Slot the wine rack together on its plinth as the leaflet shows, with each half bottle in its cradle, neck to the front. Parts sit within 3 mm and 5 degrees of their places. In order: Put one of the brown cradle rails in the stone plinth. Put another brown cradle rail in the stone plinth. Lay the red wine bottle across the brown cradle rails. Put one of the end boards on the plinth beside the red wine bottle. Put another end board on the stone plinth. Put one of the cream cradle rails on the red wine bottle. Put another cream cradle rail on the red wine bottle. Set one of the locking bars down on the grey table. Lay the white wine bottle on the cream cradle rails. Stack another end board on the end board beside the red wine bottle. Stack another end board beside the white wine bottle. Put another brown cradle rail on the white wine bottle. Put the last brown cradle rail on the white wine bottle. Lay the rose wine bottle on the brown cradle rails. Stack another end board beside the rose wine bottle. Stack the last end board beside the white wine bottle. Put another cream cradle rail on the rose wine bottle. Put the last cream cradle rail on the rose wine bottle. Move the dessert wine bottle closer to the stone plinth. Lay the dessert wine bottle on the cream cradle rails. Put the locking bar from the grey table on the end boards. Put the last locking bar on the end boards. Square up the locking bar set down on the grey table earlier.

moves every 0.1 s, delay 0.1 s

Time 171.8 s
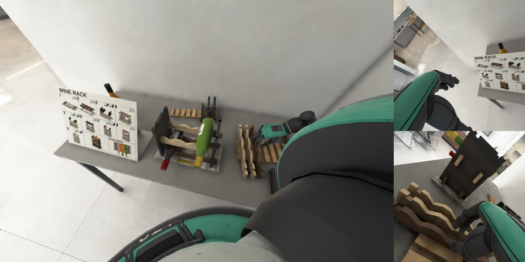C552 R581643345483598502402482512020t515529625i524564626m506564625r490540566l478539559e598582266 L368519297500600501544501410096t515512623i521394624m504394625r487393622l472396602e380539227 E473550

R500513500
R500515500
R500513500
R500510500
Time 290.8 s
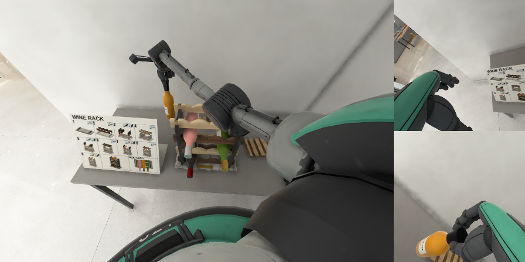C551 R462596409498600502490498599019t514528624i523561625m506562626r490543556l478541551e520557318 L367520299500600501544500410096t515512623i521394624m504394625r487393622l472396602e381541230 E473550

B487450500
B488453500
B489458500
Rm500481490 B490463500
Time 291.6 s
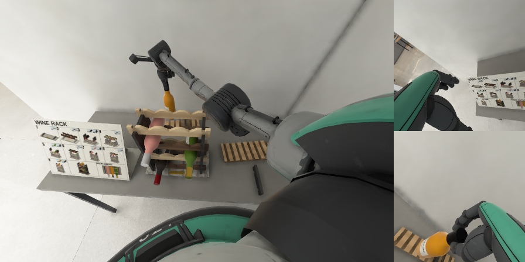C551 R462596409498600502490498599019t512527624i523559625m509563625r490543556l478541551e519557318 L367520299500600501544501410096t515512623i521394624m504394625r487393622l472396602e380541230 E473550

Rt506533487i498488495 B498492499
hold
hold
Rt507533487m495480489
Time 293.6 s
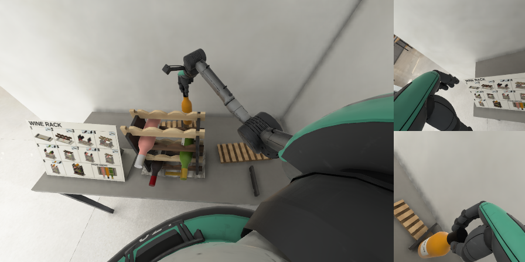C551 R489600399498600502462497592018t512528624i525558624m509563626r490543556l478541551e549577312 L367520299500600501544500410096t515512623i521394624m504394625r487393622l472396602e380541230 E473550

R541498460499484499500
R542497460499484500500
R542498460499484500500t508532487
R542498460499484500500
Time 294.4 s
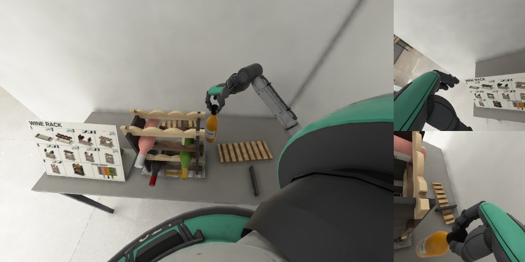C551 R522600366499600502425498566018t515528624i525559625m508563626r490543556l478541551e588583287 L367520299500600501544500410096t515512623i521394624m504394625r487393622l472396602e381541230 E473550

R540499459499484500500
R539501458499483500500
R534506456499483499500
R528512454499483499500
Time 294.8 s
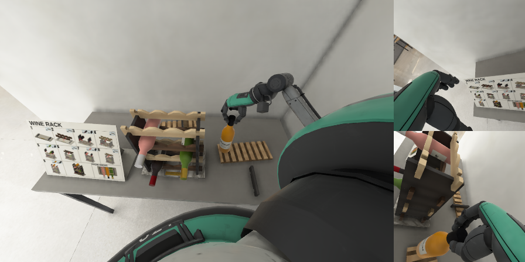C551 R539601349499600502412498547018t515528624i525559625m508563626r490543556l478541551e598581270 L367520299500600501544500410096t515512623i521394624m504394625r487393622l472396602e380541230 E473550

R520519453498482499500
R513524454498483500500
R507523462499487500500
R503518472499490500500t506532487i497488495m497478488
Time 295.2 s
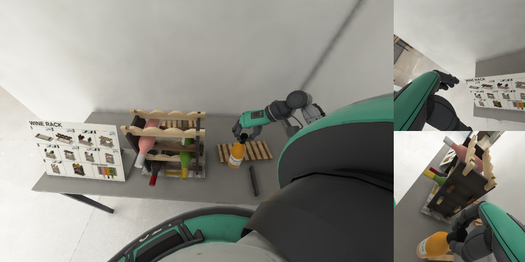C551 R548609330500600502403499525018t515528624i525559625m508563626r490543556l478541551e600581252 L367520299500600501544500410096t515512623i521394624m504394625r487393622l472396602e381541230 E473550

R501509485
R500502494
hold
hold
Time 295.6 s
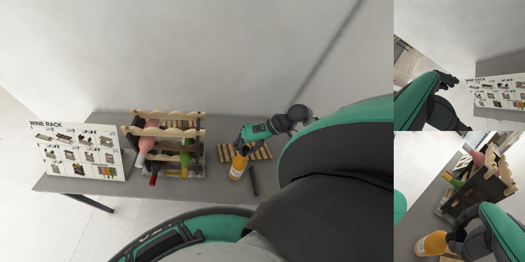C551 R548614322500600501401500516018t517528624i526559625m510563625r490543556l478541551e600581245 L367520299500600501544501410096t515512623i521394624m504394625r487393622l472396602e381541230 E473550

hold
hold
R499502499
R499507500
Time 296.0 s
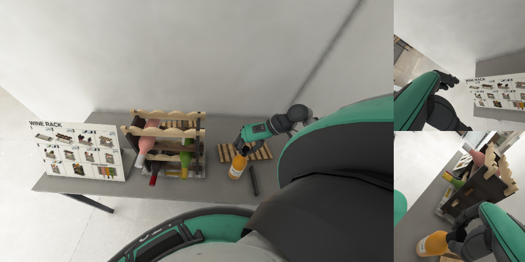C551 R548614322500600501401500516018t518528624i525559625m510563625r490543556l478541551e600581245 L367520299500600501544501410096t515512623i521394624m504394625r487393622l472396602e381541230 E473550

R500509500
R500508500
R500507499
R500505499
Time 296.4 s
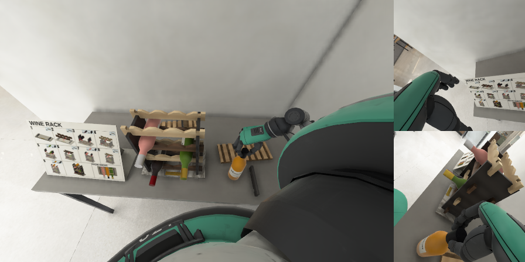C551 R548618322500600501401500516018t518528624i525559625m510563625r490543556l478541551e599581244 L367520299500600501544501410096t515512623i521394624m504394625r487393622l472396602e381541230 E473550

R500503499
R500502500
R500502500
Ri496489496
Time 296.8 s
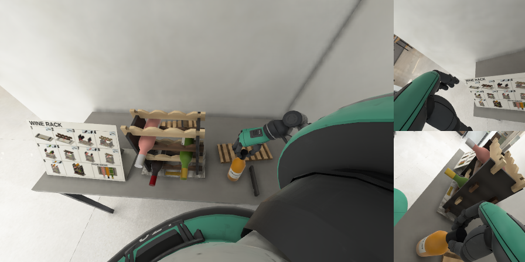C551 R548620322500600501401500516018t518528624i525559625m510562625r490543556l478541551e599581244 L367520299500600501544501410096t515512623i521394624m504394625r487393622l472396602e381541230 E473550

hold
hold
R501503500t501517495i498494498m497488495
Rt500499500i501500500m500499500
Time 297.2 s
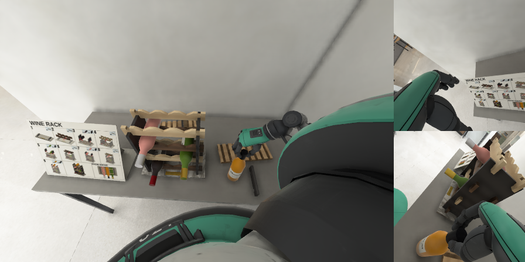C551 R548620322500600501401500516018t518527624i525559625m510562625r490543556l478541551e599581244 L367520299500600501544501410096t515512623i521394624m504394625r487393622l472396602e381541230 E473550

Ri500501500m501501500
Rt500499500i500502500m501502500
Rt500500499m501503500
R500501501t500499500i500502500m500503500
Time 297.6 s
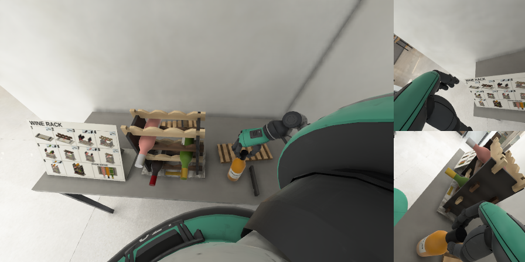C551 R548621322500600501401500516024t518524625i526562625m510564625r490543556l478541551e599581244 L367520299500600501544501410096t515512623i521394624m504394625r487393622l472396602e381541230 E473550

Rt499494500i500509500m499507500r500499504l500499502
Rt498490500i499516500m498511500l501498505
Rt498494500i498513500m497509500r500498507l500499504
Rt498498500i498505500
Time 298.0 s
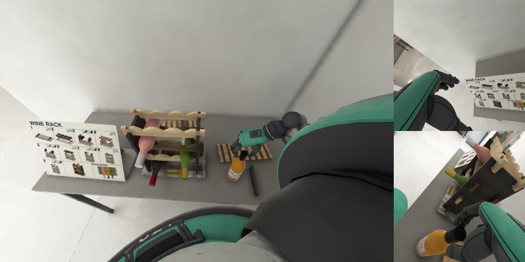C551 R548621322500600501401500516042t517517625i525575625m509574625r490542560l479540555e599581244 L367520299500600501544501410096t515512623i521394624m504394625r487393622l472396602e381541230 E473550

Rr500501503l500500502
Rr500500502
R500493500r500500502
R500480500l500500502
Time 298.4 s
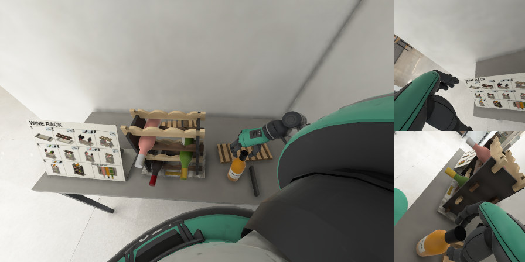C551 R548621322500600501401500516045t515517625i524577625m507577625r490541564l478540557e599581244 L367520299500600501544501410096t515512623i521394624m504394625r487393622l472396602e381541230 E473550

R502475503498501501500t500495500i500505500m499505500r500499501
R505480509493503503500t500489500i500511500m499511500r500499501
R509492516488506506500t500485500i500515500m500515500l501500501
R510503519485507507500t500488500i500512500m500512500
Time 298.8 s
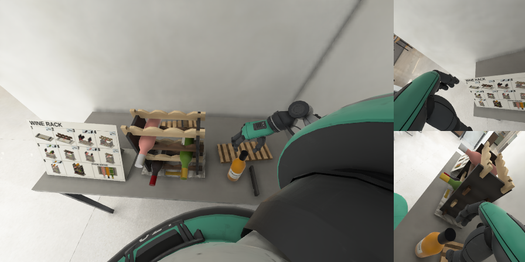C550 R549613325497600495402498519061t515509625i524585625m506585625r490540566l478540559e600581248 L367520299500600501544501410096t515512623i521394624m504394625r487393622l472396602e381541231 E473550

R511511520484507507500l501499501
R511513519485507507500
R510513518485508507500t500499500
R510514516485508507500
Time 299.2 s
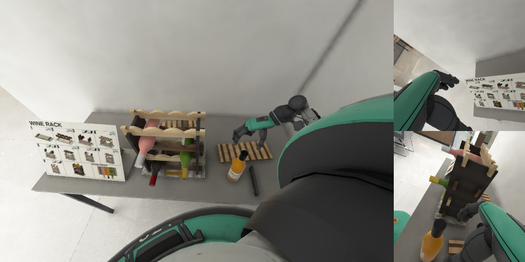C551 R553617332484595473405493530079t515500625i524594625m506594625r490540566l479539560e600582258 L367520299500600501544501410096t515512623i521394624m504394625r487393622l472396602e381541230 E473550

R509516515485508507500
R509517513485507507500
R508518510485507507500
R508519507485508507500
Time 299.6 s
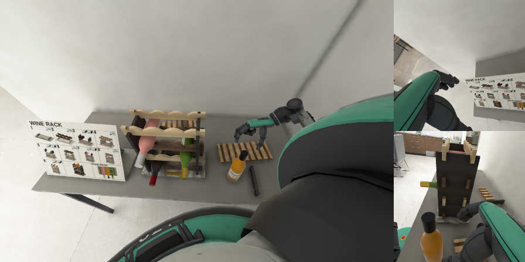C551 R557623337470584455410491542080t515499625i524594625m506594625r490540566l479539560e598582268 L367520299500600501544501410096t515512623i521394624m504394625r487393622l472396602e381541230 E473550

R507520505485508507500
R507522503485508507500
R506523501485508507500
R505524499485507507500
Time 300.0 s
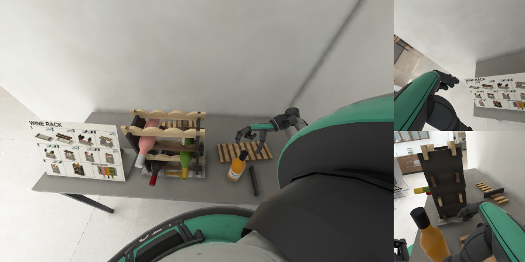C551 R560632339456569442417492555080t515499625i524594625m506594625r490540566l479539560e594584275 L367520299500600501544501410096t515512623i521394624m504394625r487393622l472396602e381541230 E473550

R505524498485507507500
R505524496485507507500
R505524496486507507500
R504523496486507506500
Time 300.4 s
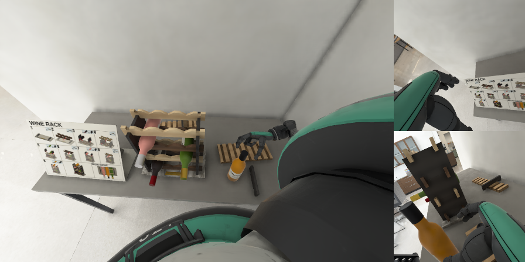C551 R561641337442549435423496564080t515499625i524594625m506594625r490540566l479539560e588585282 L367520299500600501544501410096t515512623i521394624m504394625r487393622l472396602e381541230 E473550

R503516497489505504500
R502507498495502502500
R501502500
hold
